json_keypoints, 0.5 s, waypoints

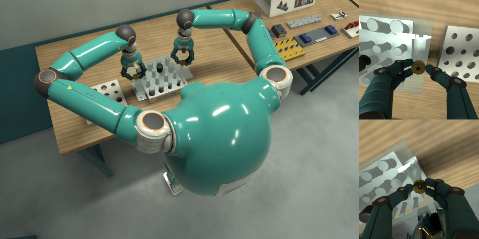R 396 -70 995, -2 -4 -100, -42 -91 4, 23, tips 0 -20 146, 12 20 147, -12 20 147. L 396 174 994, 0 -3 -100, -4 100 -3, 24, tips 0 21 145, 12 -20 147, -12 -19 147. Base. Camera -211 302 1771, 37 -26 -89, -43 -90 8
{"right": {"points": [397.7, -65.6, 1114.8, 404.6, -50.5, 994.1, 386.5, -89.4, 995.8], "thumb": [0.0, -20.5, 145.9], "index": [11.5, 19.6, 146.9], "middle": [-11.5, 19.6, 147.5]}, "left": {"points": [395.6, 177.6, 1113.9, 395.1, 195.4, 993.2, 396.8, 151.9, 994.6], "thumb": [0.0, 21.2, 145.3], "index": [11.5, -19.7, 147.0], "middle": [-11.5, -19.2, 147.0]}, "base": [0.0, 0.0, 0.000]}

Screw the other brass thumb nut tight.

{"right": {"points": [400.9, -69.8, 1113.2, 409.1, -68.3, 992.8, 384.1, -73.9, 993.7], "thumb": [0.0, -4.8, 139.6], "index": [11.5, 7.3, 142.6], "middle": [-11.5, 6.0, 142.0]}, "left": {"points": [400.1, 177.1, 1113.2, 407.0, 182.3, 992.8, 387.3, 165.9, 993.7], "thumb": [0.0, 6.2, 140.2], "index": [11.5, -7.0, 142.8], "middle": [-11.5, -6.5, 142.6]}, "base": [-0.9, 0.2, 0.000]}
